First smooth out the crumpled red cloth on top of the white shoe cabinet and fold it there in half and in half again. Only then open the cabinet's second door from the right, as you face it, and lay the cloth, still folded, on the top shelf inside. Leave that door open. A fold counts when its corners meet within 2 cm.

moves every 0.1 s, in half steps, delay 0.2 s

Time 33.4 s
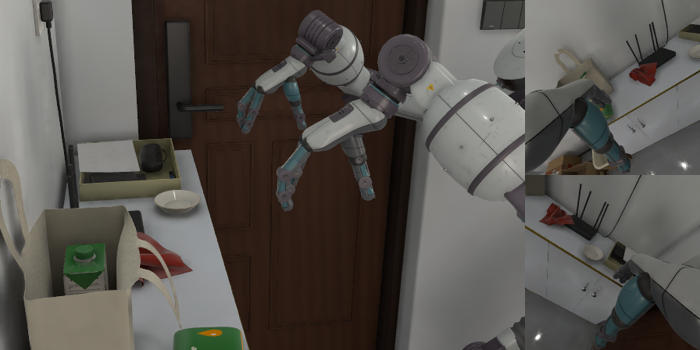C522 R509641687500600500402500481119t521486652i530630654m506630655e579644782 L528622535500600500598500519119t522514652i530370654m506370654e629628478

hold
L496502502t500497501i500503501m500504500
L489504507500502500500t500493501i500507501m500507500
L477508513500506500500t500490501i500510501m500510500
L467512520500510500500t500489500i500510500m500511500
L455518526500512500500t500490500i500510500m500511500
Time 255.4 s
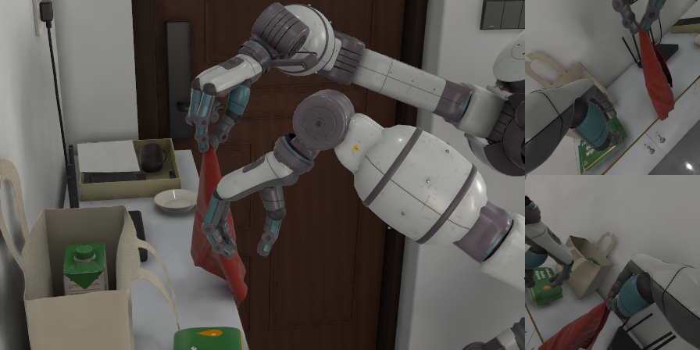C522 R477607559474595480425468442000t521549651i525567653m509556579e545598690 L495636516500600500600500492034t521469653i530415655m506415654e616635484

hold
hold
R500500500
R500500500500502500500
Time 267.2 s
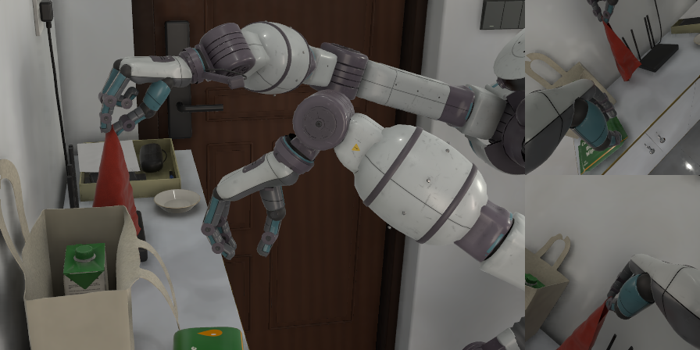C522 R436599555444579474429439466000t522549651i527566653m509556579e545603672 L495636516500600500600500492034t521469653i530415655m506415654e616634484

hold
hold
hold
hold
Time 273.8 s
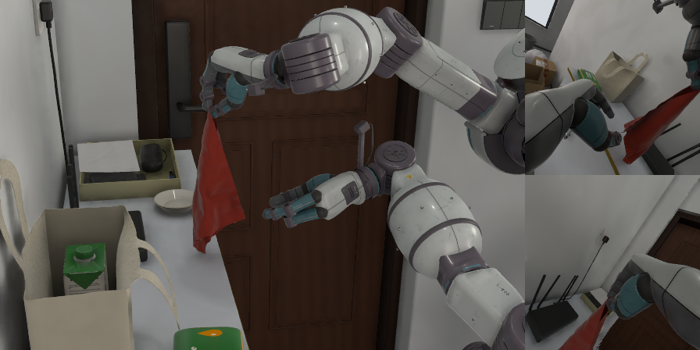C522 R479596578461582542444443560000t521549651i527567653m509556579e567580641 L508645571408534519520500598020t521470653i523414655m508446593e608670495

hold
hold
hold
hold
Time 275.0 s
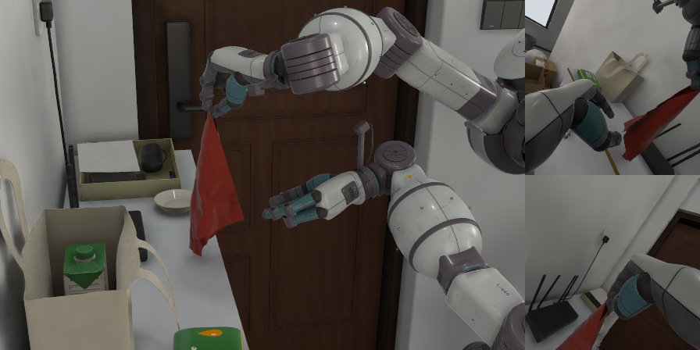C522 R479597578461582542444443560000t521549651i527567653m509556579e567580641 L508645571408534519520500598020t521470653i523414655m508446593e608670495

hold
hold
hold
hold
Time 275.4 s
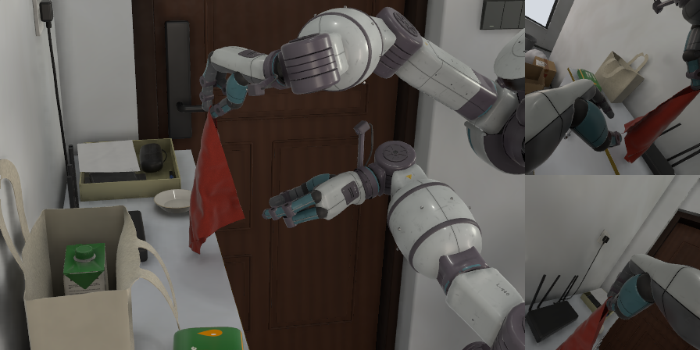C522 R479597578461582542444443560000t521549651i527567653m509556579e567580641 L508645571408534519520500598020t521470653i523414655m508446593e608670495

hold
hold
hold
hold
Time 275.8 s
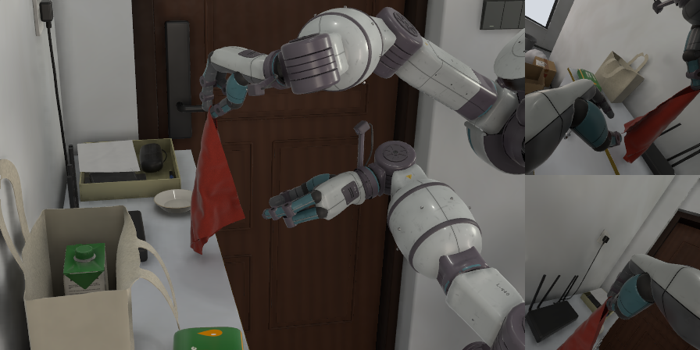C522 R479597578461582542444443560000t521549651i527567653m509556579e567580641 L508645571408534519520500598020t521470653i523414655m508446593e608670495

hold
L489504501t500497500i500501500
L476506504t500494500i500505500
L462510506
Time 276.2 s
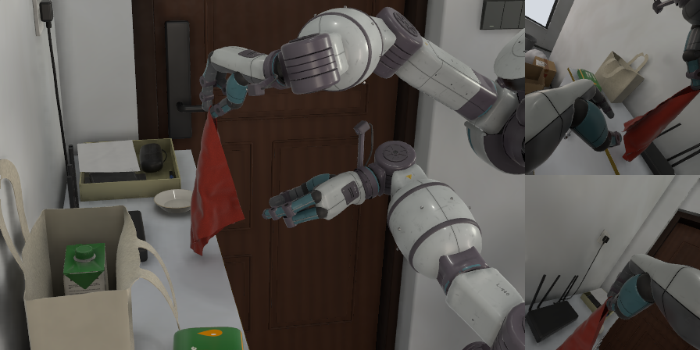C522 R479596578461582542444443560000t521549651i527567653m509556579e567580641 L507645571408534519520500598020t521470653i523414655m508446593e608670495

L455510506t500496499i500503499
L455512506t501489497i502510497m500500497e481502515
L462510503t500498500i500502500m500500499
L469508501t501494499i501507499m500500498
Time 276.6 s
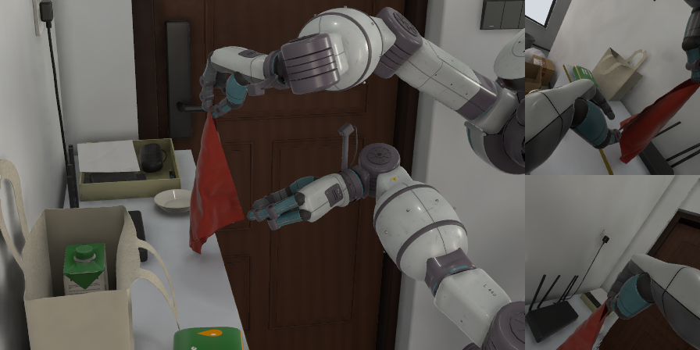C522 R478597578461582542444443560000t521549651i527567653m509556579e567580641 L499647573408534519520500598011t521464653i523419654m508446593e605671498

L473510502t501490497i502511497m500500496
L479510501t500504501i500497501m500500502
L484506501t499508502m500500503
L490502500i498490503m500500503
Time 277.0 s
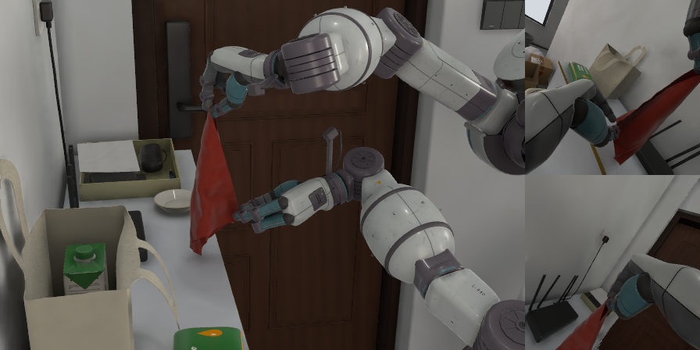C522 R479596578461582542444443560000t521549651i527567653m509556579e567580641 L492649573408534519520500598000t522454651i525430652m509446589e602672500

Lm500500501
hold
hold
hold
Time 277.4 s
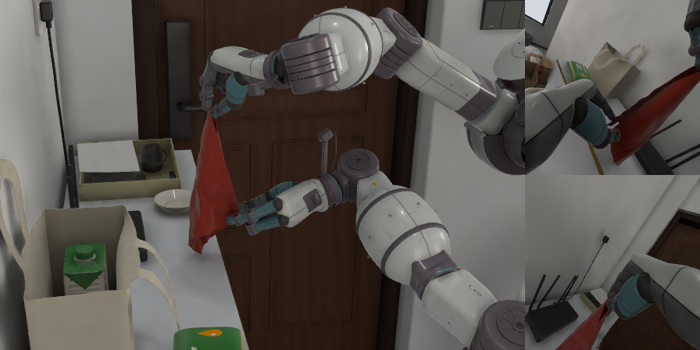C522 R478597578461582542444443560000t521549651i527567653m509556579e567580641 L490650573408534519520500598010t521464653i523420655m509446593e601673501

hold
hold
hold
hold
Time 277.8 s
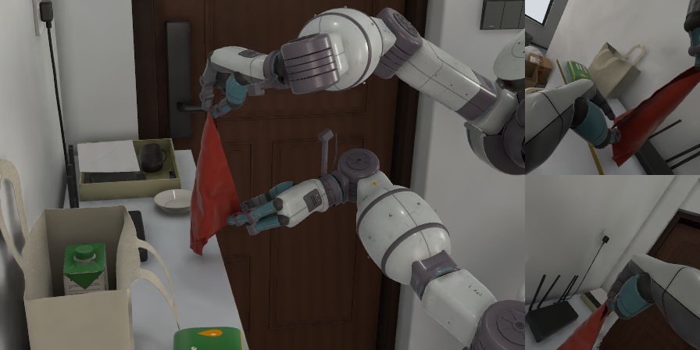C522 R478597578462582542444443560000t521549651i527567653m509556579e567580641 L490650573408534519520500598011t521464653i523420655m509446593e601673501

hold
hold
hold
hold
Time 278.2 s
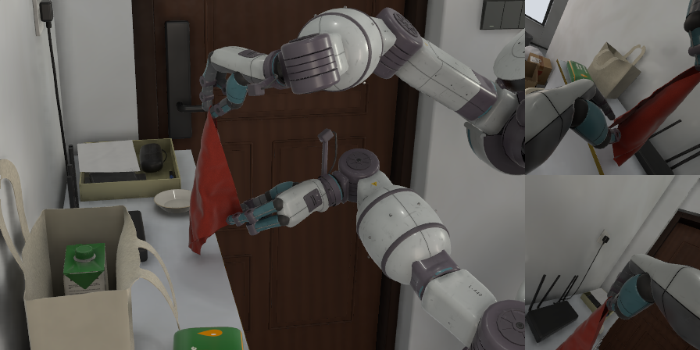C522 R478597578461582542444443560000t521549651i527567653m509556579e567580641 L490650573408534519520500598011t521464653i523420655m509446593e601673501

hold
hold
hold
hold
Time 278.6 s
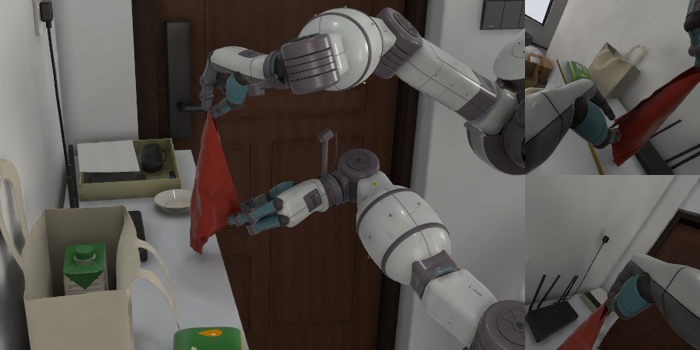C522 R478597578461582542444443560000t521549651i527567653m509556579e567580641 L490650573408534519520500598011t521464653i523420655m509446593e601673501

Lt500497500i500502500
Lt500494500i500506500
Lt500494500i501506500
Lt500495500i501506500
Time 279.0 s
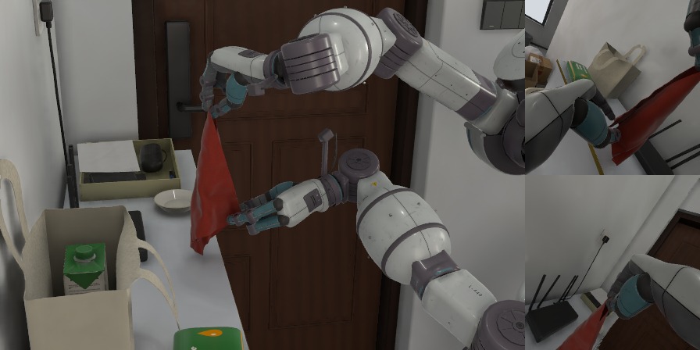C522 R478597578461582542444443560000t521549651i527567653m509556579e567580641 L490650573408534519520500598009t521463653i523421655m509446593e601673501

Lt500495500i501506500
Lt500495500i501506500
Lt500495500i501506500
Lt500495500i501506500
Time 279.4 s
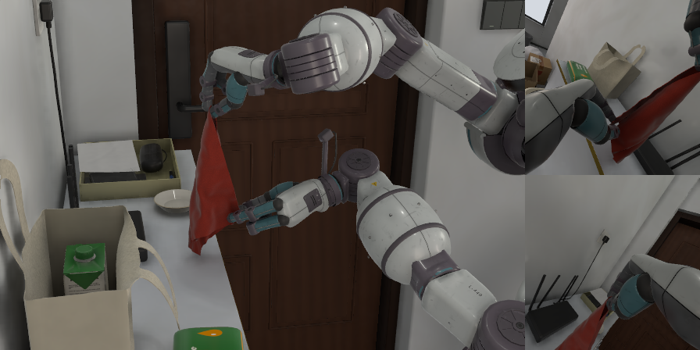C522 R478597578461582542444443560000t521549651i527567653m509556579e567580641 L490650573408534519520500598000t521456653i524429655m509446593e601673501

Lt500495500i501506499
Lt500494500i501506499
Lt500492499i501506498
Lt500489497i501511497m500500499
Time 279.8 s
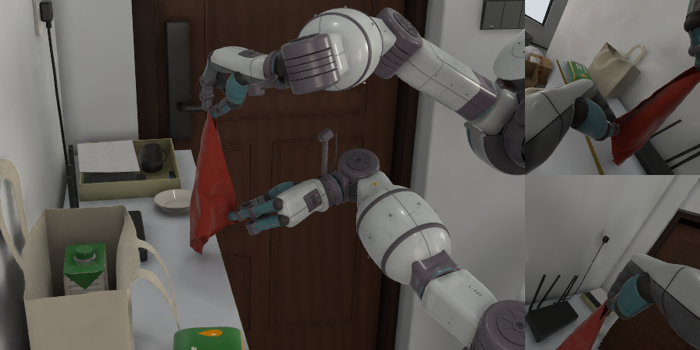C522 R478597578461582542444443560000t521549651i527567653m509556579e567580641 L490650573408534519520500598000t522453654i525433656m509446593e601673501

Lt502478492i503520492m500500496
Lt503470488i505528488
Li505528488m500500496
Lm500500496
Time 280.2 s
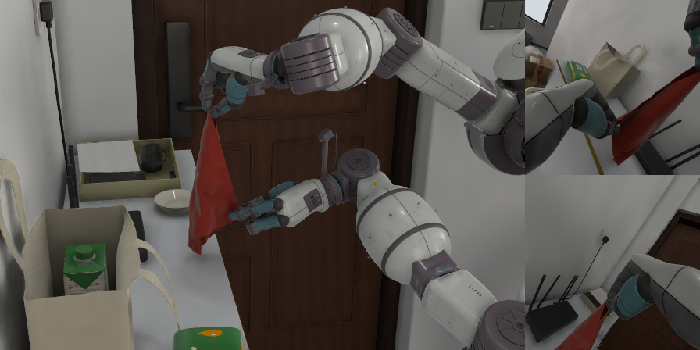C522 R478597578461582542444443560000t521549651i527567653m509556579e567580641 L490650573408534519520500598000t521451654i525433656m509446590e601673501

L501500498498500499500m500500496
R502500501497496500500 L502496494497502498500m500500496
R504500501497492500500e486498527 L503492487492506497500m500500496e516480479
R506498505495486496500e476502544 L506488479488512493500m500500496
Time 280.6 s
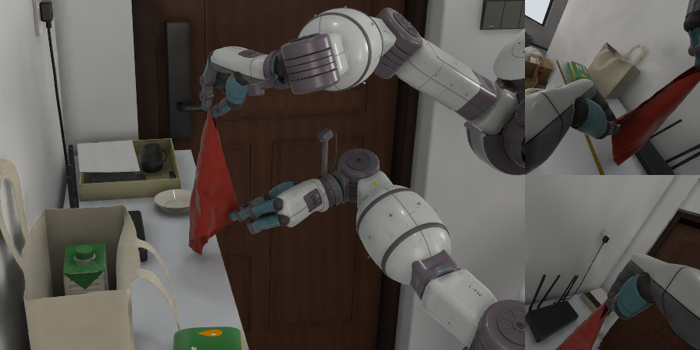C522 R479597578461582542444443560000t521549651i527567653m509556579e567580641 L491650573408535519520500598000t521451654i525433656m509446586e601673501

R509500505494480495500e470502558 L509484472483516489500m500500496
R509498507492476494500e469504570 L508480463479520488500m500499497
R511498506489474494500 L509476459476524489500m500499498
R511498506489472494500 L512478459475524486500
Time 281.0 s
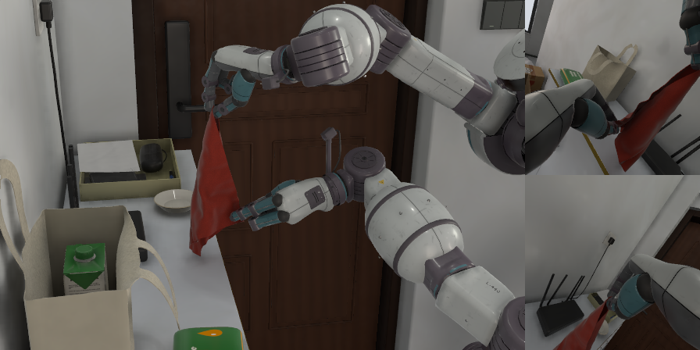C522 R480597579458584534436446555000t521549651i527566653m509556579e562580650 L492647568412542523530509595000t521451654i525433656m509446580e606667495

R511498506491470493500 L512476459475524486500m500499499
R511500506491470493500 L511474460474524488500e552454462
R509504507491472493500 L508474461474524488500e550454465
R508506506491472493500 L506474459475524486500e545458471
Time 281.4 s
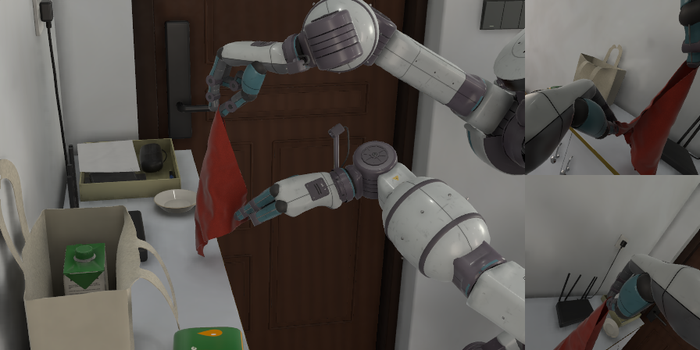C522 R482596579457588519423453543000t521549651i527566653m509556579e557580666 L495643559422556528547523585000t521451654i525433656m509444579e617659485

R509510505489472494500 L503472460475524486500e538462477
R508512503489472494500 L502470461475524486500e533462480
R506516505491470493500 L501470463475524486500
R506516505491470493500 L501468463476522489500
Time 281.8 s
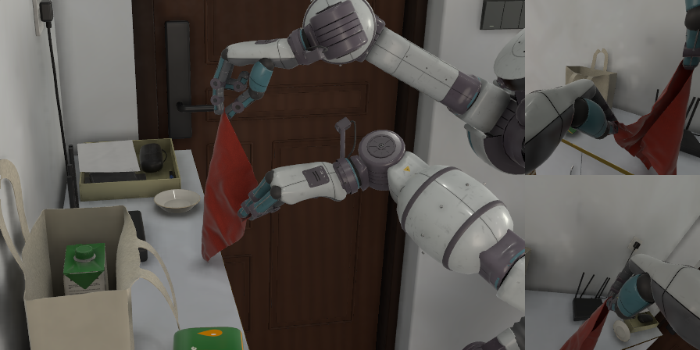C522 R485598579458591503413459528000t521550651i527566653m509556579e554581680 L496638551434569529564532570000t520450654i525433656m509444579e627650479

R506516505491472493500e486526560 L501468463476522489500
R505516504489472491500e489526560 L501468463474524488500
R505518504488470493500 L501468466475524486500
R504522505489470494500 L500470470475524486500
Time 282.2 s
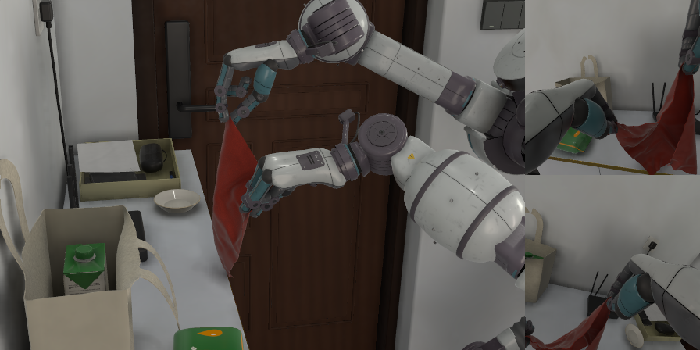C522 R486602580464592489407465511000t520550651i527566653m509556579e550586693 L497631543446580525578536551000t519450654i525433656m509444579e631643477

R501526506491472493500 L500470474474524488500
R500530503491472493500 L497470478474522488500
R500532500489470494500 L498470480474522488500
R499532502489470494500e492546547 L498470480474522488500
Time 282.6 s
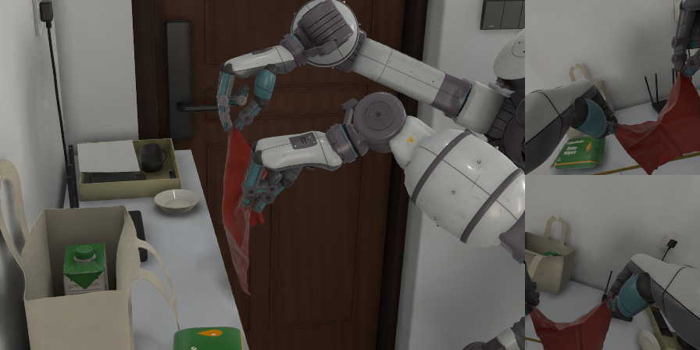C522 R488607580472593475405470493000t520550651i527566653m509556579e548594705 L498625536459589518589536529000t518450654i525433656m509444579e632637477

R498532503491472493500 L498470483475522486500
R499528502491476493500 L498474486479520488500
R499524502492480494500t504517494 L498480486482516491500
R500518500494484498500i501483493 L500486490488512493500
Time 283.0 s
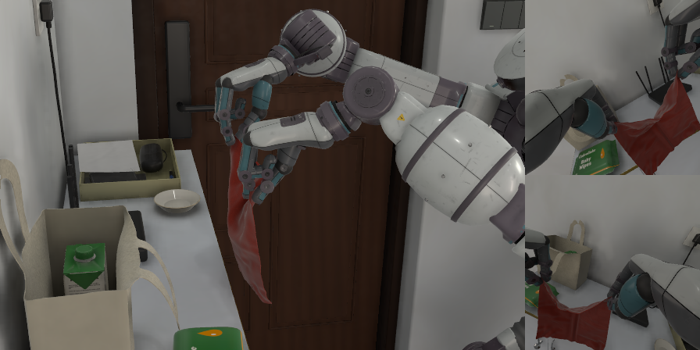C522 R488613580483592464407473475000t520550651i527566653m509556579e545604714 L498619532470595507595530508000t518449654i525433656m509444579e627631479

R500510500496490499500 L499490494492506497500
L500496497496502499500
Rt505517494i503483493
hold
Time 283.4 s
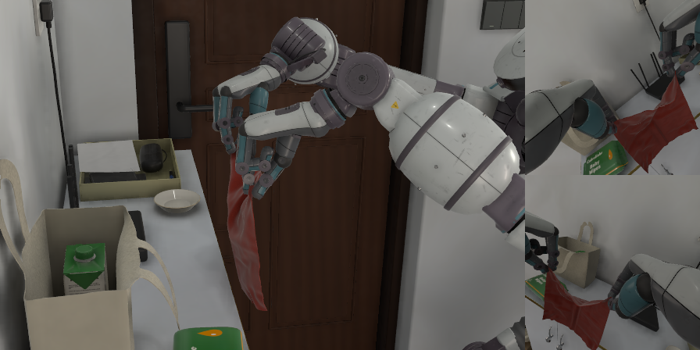C522 R488616579488590459410473467000t519551651i525566653m509556579e545611719 L498616530474597501597526498000t517449653i525433656m509444579e624628481

Ri503482492
hold
hold
hold
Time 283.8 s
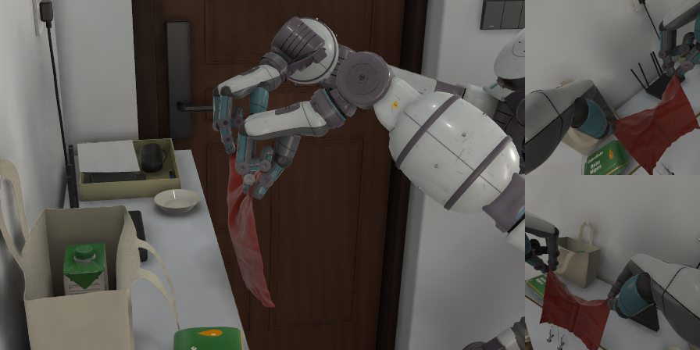C522 R488616579488590459410473467000t518551651i525567654m509556579e545611719 L498616529474597500597526498000t517449653i525433656m509444579e624628481

R500500500t505517494
R500500500i504481492
hold
hold
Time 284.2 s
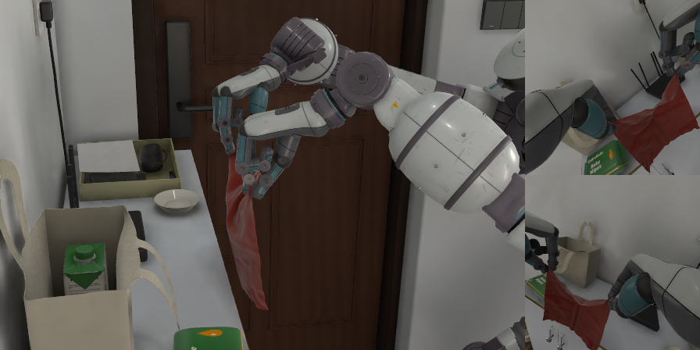C522 R488616579488590459410473467000t518551651i525567654m509556579e544611719 L498616529474597500597526498000t517449653i525433656m509444579e624628481

hold
hold
Ri499482492
hold
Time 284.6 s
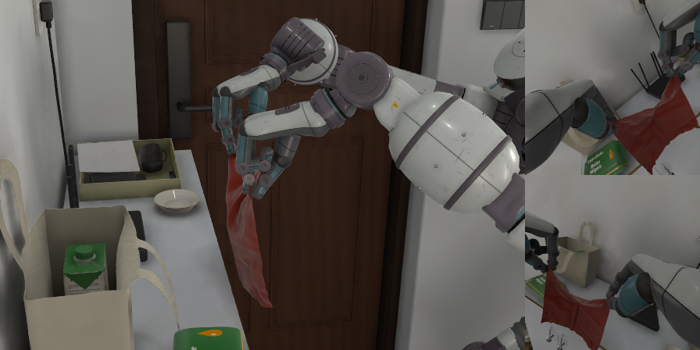C522 R488616579488590459410473467000t519552651i529565654m509556579e544611719 L498616529474597500597526498000t517449653i525433656m509444579e624628481

Rt505517494
Rt507517494
hold
Ri504481492
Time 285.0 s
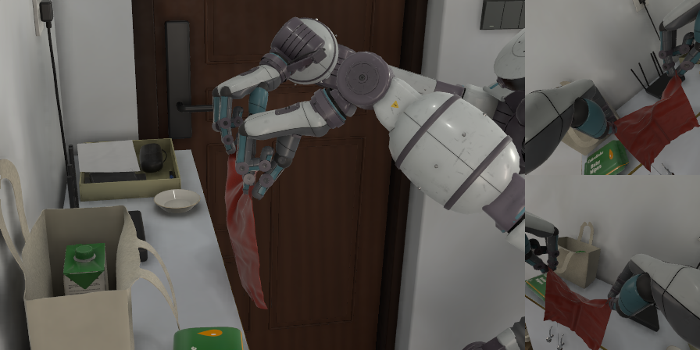C522 R488616579488590459410473467000t516552651i525566654m509556579e544611719 L498616529474597500597526498000t517449653i525433656m509444579e624628481

hold
hold
hold
hold
